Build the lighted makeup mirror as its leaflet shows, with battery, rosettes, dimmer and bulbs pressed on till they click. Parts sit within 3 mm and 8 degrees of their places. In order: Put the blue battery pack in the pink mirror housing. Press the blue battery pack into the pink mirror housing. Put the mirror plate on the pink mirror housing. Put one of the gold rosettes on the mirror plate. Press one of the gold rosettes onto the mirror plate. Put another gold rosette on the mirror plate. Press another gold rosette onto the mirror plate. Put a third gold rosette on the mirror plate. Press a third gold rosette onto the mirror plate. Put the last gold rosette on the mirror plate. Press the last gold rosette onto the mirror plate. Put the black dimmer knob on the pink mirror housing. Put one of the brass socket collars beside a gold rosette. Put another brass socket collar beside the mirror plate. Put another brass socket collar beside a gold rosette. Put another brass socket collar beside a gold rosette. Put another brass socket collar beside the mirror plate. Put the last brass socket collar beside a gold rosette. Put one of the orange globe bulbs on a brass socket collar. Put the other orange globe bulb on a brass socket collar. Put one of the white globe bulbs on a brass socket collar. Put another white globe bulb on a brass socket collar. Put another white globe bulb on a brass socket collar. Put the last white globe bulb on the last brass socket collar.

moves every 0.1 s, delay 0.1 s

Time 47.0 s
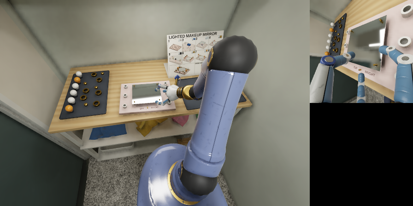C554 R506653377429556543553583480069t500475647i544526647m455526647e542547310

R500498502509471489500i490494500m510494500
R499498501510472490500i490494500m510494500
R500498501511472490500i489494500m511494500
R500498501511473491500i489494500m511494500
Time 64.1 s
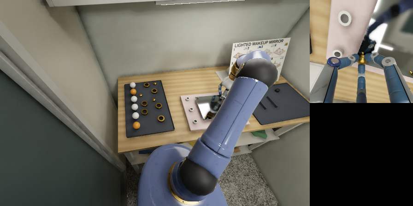C554 R610665382500600500400500506015t500486646i514508646m486509645e572567319

hold
Rt500506497i490495495m509495496
Rt500499500i499500500m501500500
Ri501500500m499501500
Rt500499500i501501500m499501500
Rt500498500i502501500m499501500
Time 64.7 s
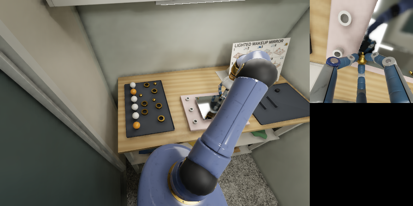C554 R610665382500600500400500506018t500484646i515509646m485509646e572567319

Rt500497500i502501500m498501500
Rt500493500i506503500m494503500
Ri507504500m493504500
Ri507504501m493504501
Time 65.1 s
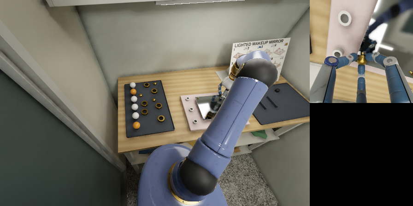C554 R610665382500600500400500506023t500480646i517510645m483510646e572567319

Ri506503502m498501501
R500494500m501499501
R499484500i504502502
R494481500i500500501
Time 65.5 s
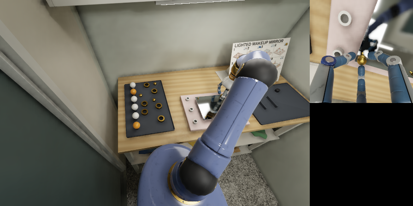C554 R610664382500600499400500506034t500477646i523513646m478513647e572567318

R485487501i497499500
R483497501
R488503501i498499499
R495506500
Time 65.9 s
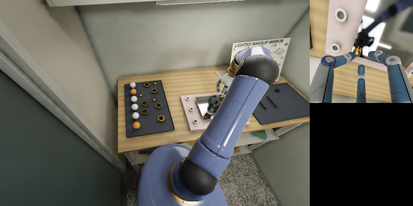C554 R606659382501600500400501506033t500477646i522513647m479512647e569563317

R499508500
R500506500
Rt500499501
R499504500t500498502
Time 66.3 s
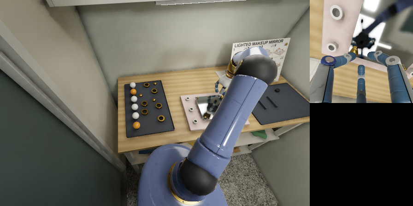C554 R604661383501600500400501506031t500478645i521512646m479512647e569564318

hold
Rt500497502
R500501500t500497502
R500496500t500496502
R497490500
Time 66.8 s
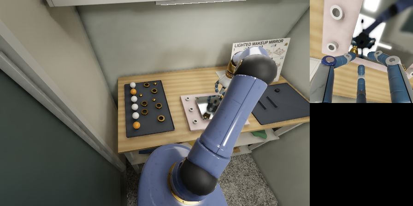C554 R604660382501600500400501506032t500477646i521512646m479512647e569563318

R491486500500501501500t500499500
R479487500t500501499
R465491500500501500500e479485497
R454495500500502500500t500501499
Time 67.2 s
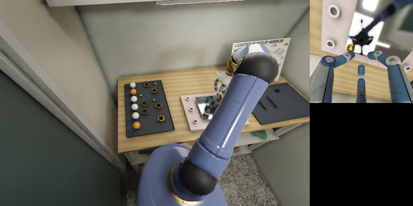C554 R600656382500600500400500507033t500474647i521512646m479512647e566560316

R447499500
R446502499499502501500
R445503500
R445503500500502500500
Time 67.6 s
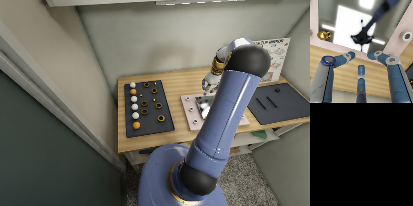C554 R579655383500600500400501509033t500475647i521512646m479512647e555554315

R446503500500502500500
R446502500500502501500
R446503500499502501500
R446503500499502500500
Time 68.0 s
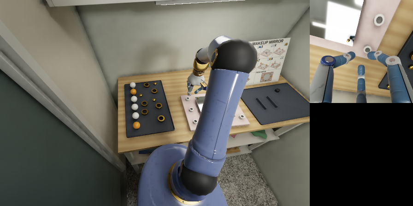C554 R556657383501600500401501512033t500475647i521512646m479512647e545551314

R445503500500502500500
R445503500
R446503499500502501500
R446503500
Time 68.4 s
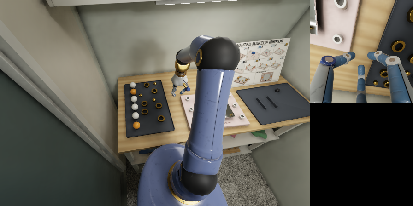C554 R532658383501600500401501515033t500475647i521512646m479512647e536550315

R446503500500502501500
R448505500
R450509500500501500500
R462513500500501500500
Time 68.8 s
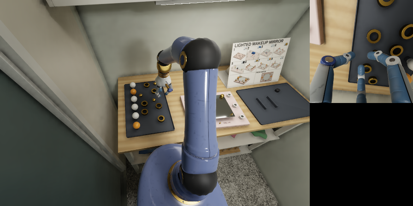C554 R510660383500600500402500518033t500475647i521512646m479512647e526552317

R479517500
R494515500
R500508499
hold
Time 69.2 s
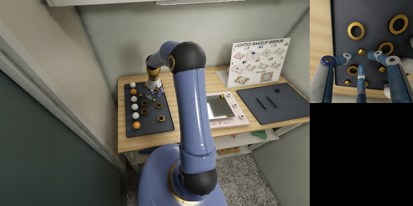C554 R499666383501600499402501518033t500475647i521512646m479512647e521556321

hold
hold
R501508500
R501517499
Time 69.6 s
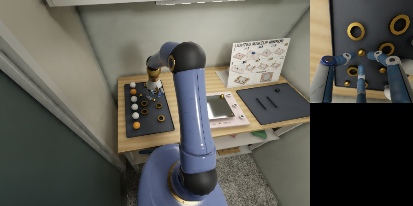C554 R499666383500600500402500518033t500475647i521512646m479512647e521556321

R501522500
R501520500
R500512500
hold
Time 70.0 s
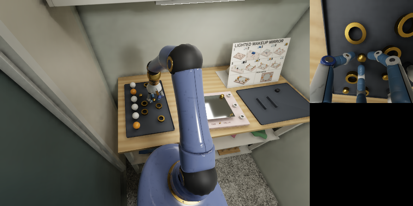C554 R499674383500600499402501518033t500475647i521512646m479512647e520560324

Rm499501500
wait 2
R500499500
R500498500
hold
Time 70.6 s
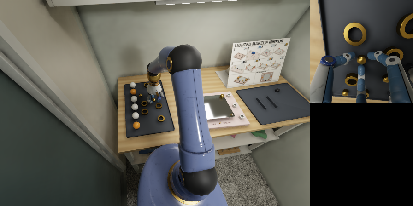C554 R499675383500600500402501518033t500476646i521512646m479512646e520560324

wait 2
Rt500505500i496498500m504498500
hold
Rt500505500i496498500m504498500
Rt500505500i496497500m504498500
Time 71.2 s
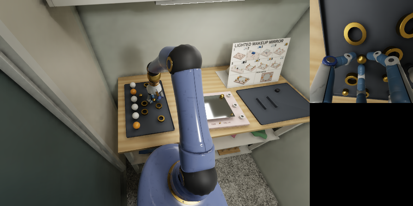C554 R499675383500600500402500518027t500479646i519511646m481511646e520560324

Rt500505500m504498500
Rt500505500i496497500m504498500
Rt500501499i499499499m501499499
Rt500506497i492495496m508495496
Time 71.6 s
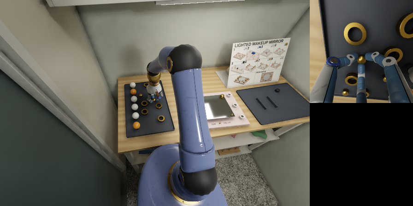C554 R499675383500600500402500518019t500484647i516509647m484509647e520560324

Rt500511494i485491491m515491491
Rt500515493i481489489m518489489
Rt500514493
hold
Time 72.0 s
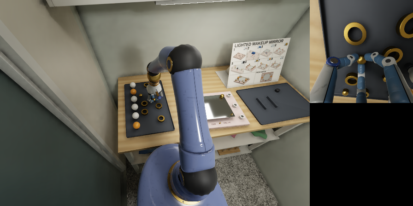C554 R499675383500600500402500518016t500485646i514508646m486508646e520560324

R500497500i483490490
R500492500m517491490
R500487500
R501484499
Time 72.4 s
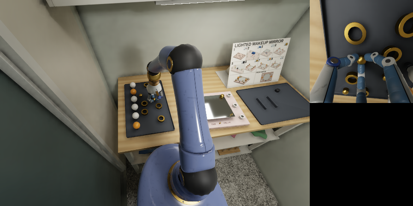C554 R499673383500600500402500518016t500485646i514508646m486508646e520559324

R500486500
hold
R500499500
hold
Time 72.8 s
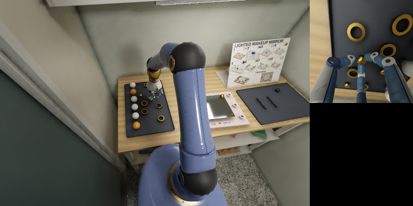C554 R499668383500600500402500518016t500485646i514508646m486508646e521557322

hold
R509498497
R519497494
R532495490
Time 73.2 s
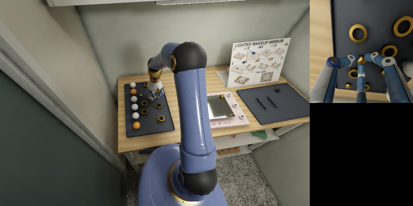C554 R502668382500600500402500518016t500485646i514508646m486508646e522556321

R542494488
R549493486
R552493484
R552493484
